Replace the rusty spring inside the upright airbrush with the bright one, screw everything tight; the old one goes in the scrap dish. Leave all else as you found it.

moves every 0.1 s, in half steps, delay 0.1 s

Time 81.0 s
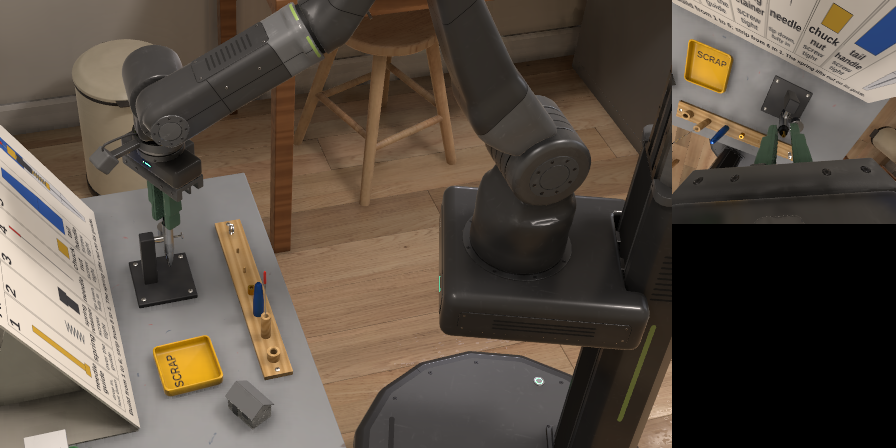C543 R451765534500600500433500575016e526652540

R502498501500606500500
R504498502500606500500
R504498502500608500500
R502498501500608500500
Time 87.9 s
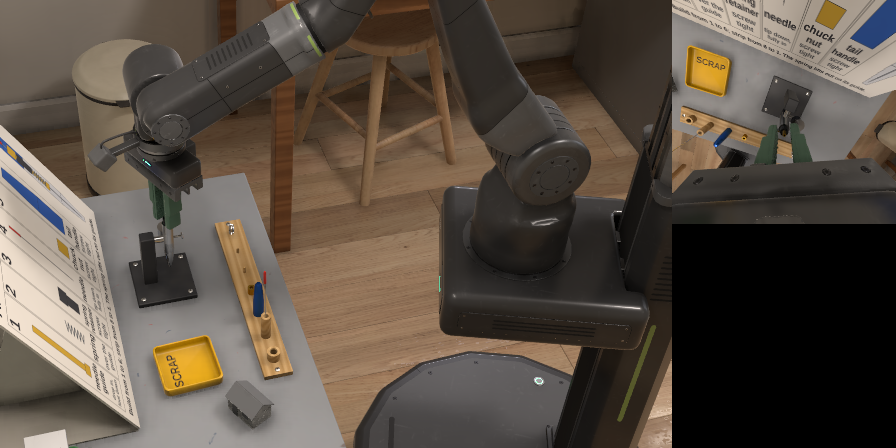C543 R451764534500600500438500579016e526652540

R502498501500606500500
R502498501500608500500
R502498501500608500500
R502498501500606500500
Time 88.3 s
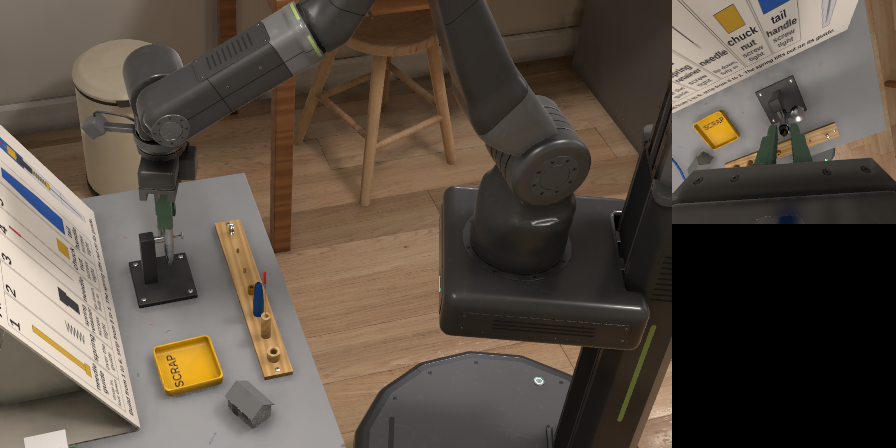C543 R451764534500600500513500599016e526652540

R502498501500606500500
R502498501500606500500
R502498501500606500500
R502500501500606500500
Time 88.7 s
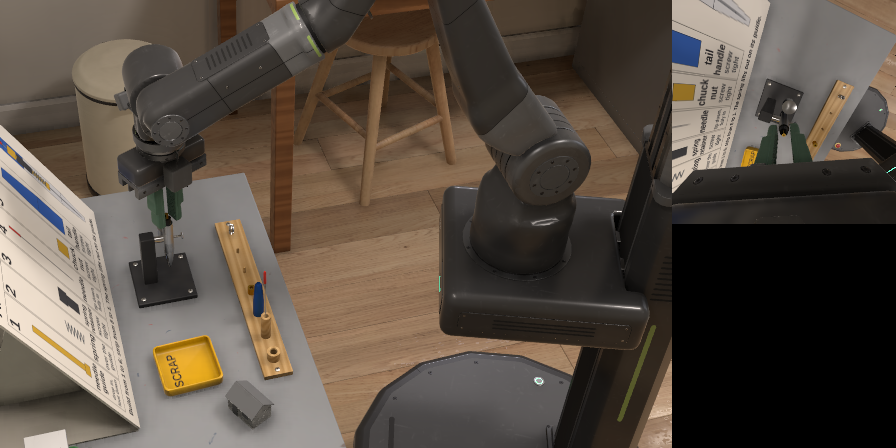C543 R451764534500600500579500561016e526652540

R503500499500606500500
R503498499500608500500
R502498501500608500500
R502498501499600502500
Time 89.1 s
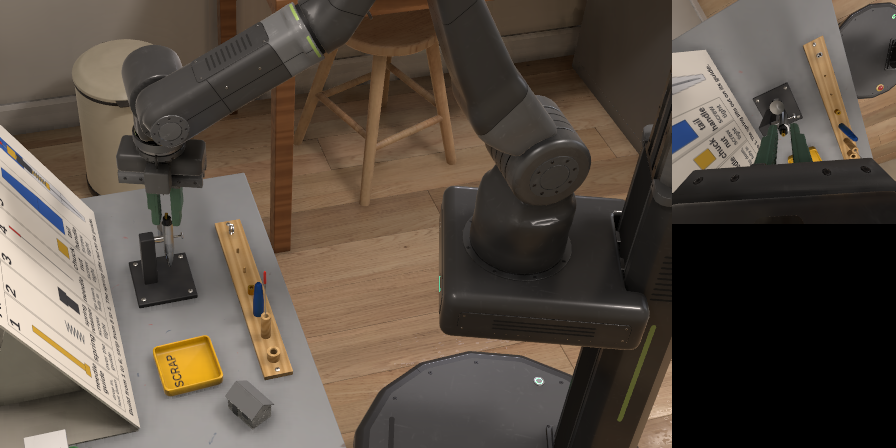C543 R451764534501600500599499485016e526652540

R504498502502562501500
R504498502502522501500
hold
R502498501500500500484
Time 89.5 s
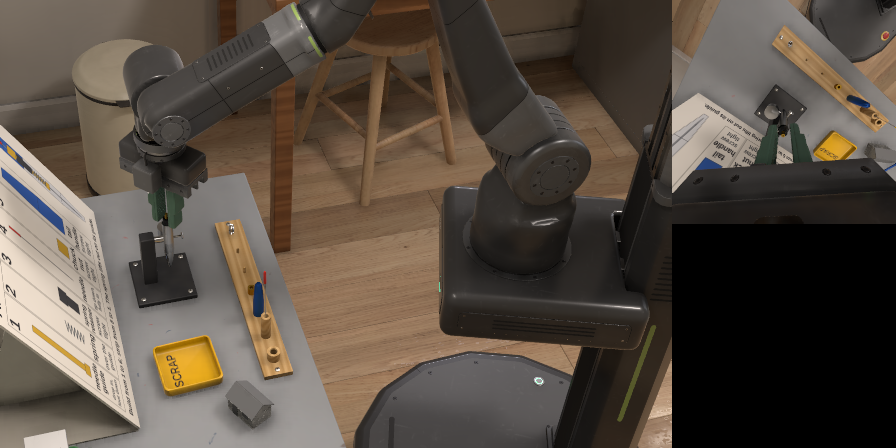C543 R451764534500600500586500450016e526652540

R502498501
hold
hold
hold
hold
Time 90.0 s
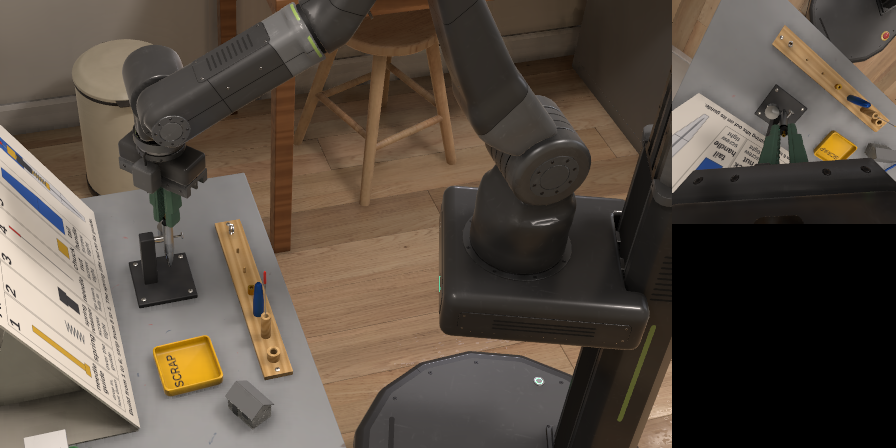C543 R451764534500600501586500450010e526652540

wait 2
R503498499500454500500
R502498501500406500500
R502498501498388499500
R503498499498388499500
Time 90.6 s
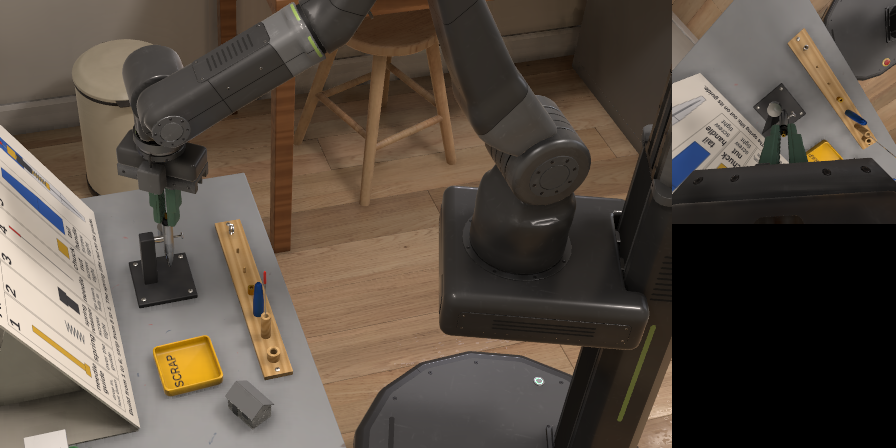C543 R451764534500600501598500481009e526652540

R503498499500388500500
R503498499500388500500
R503498499498388499500
R503498499498388499500
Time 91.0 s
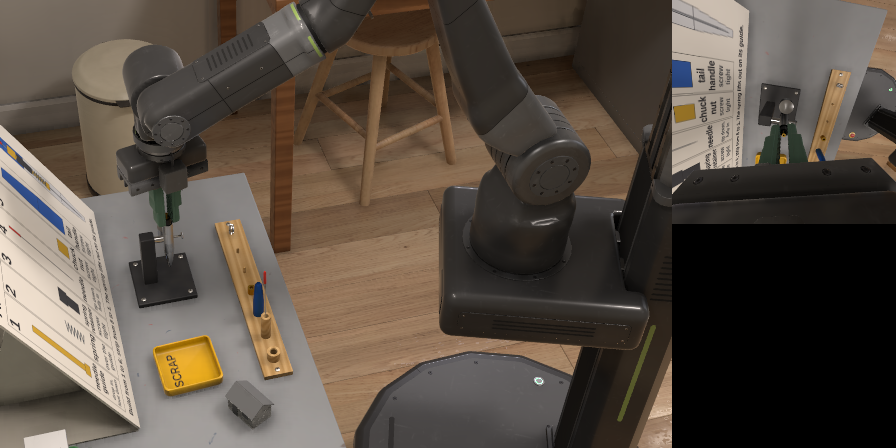C543 R451764534500600500580500560009e526652540

R503498499500388500500
R503498499500388500500
R503498499500388500500
R504498500500388500500
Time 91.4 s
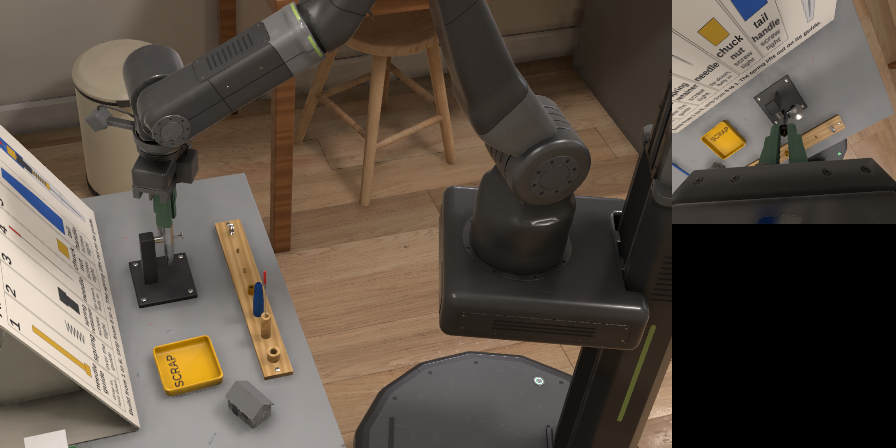C543 R451764534500600500509500600009e526652540

R504498500500388500500
R504498500501390498500
R504498500501390498500
R504498500500388500500
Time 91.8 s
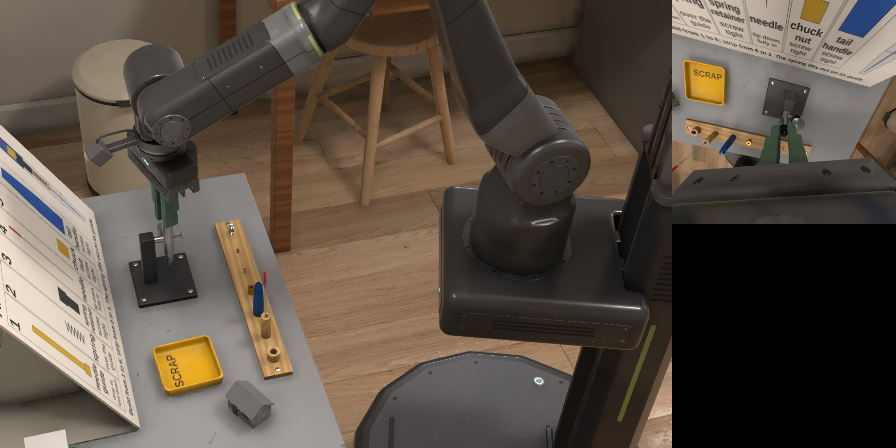C543 R451764534500600500433500574009e526652540

R504498502500388500500
R504498502500388500500
R504498502500388500500
R504498502500388500500
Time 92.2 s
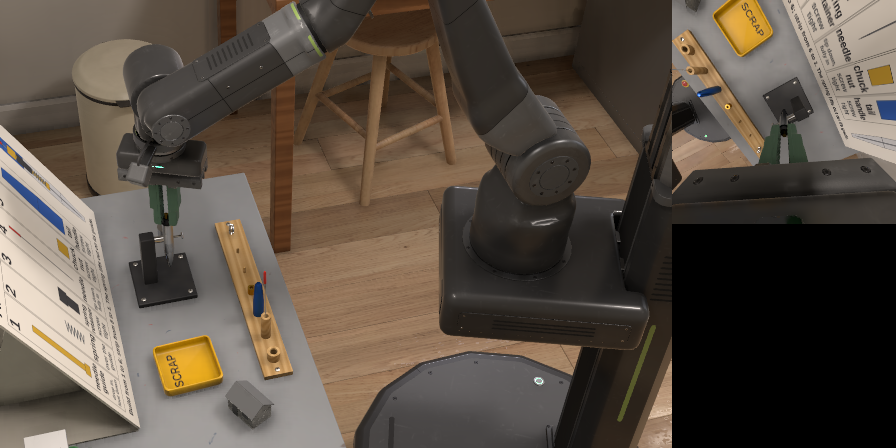C543 R451764534500600500400500500009e526652540

R502498501500388500500
R502498501500388500500
R502498501500388500500
R502498501500396500515
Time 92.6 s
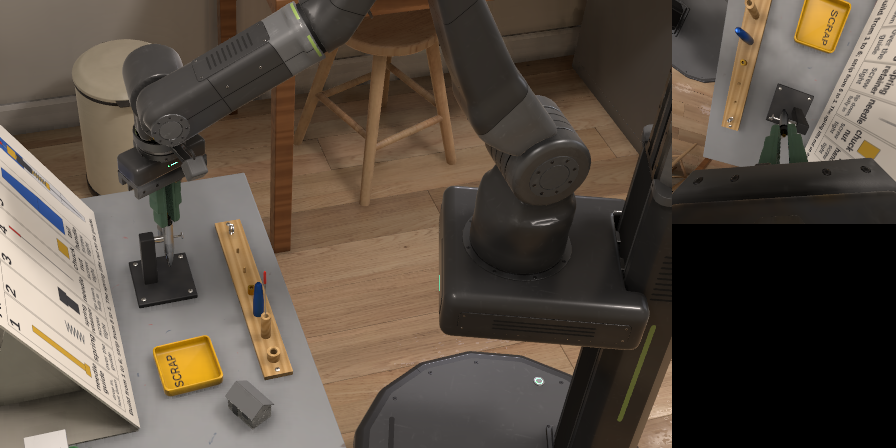C543 R451764534500600500433500426009e526652540

R502498501500434500507
hold
R502498501499496502500
hold
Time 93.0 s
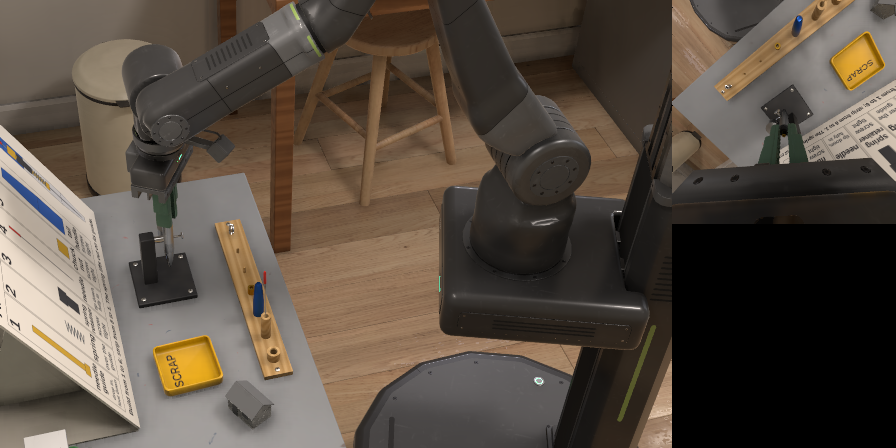C543 R451764534500600500477500403017e526652540

hold
R502500501500508500500
R502500501500544500500
R502498501500584500500
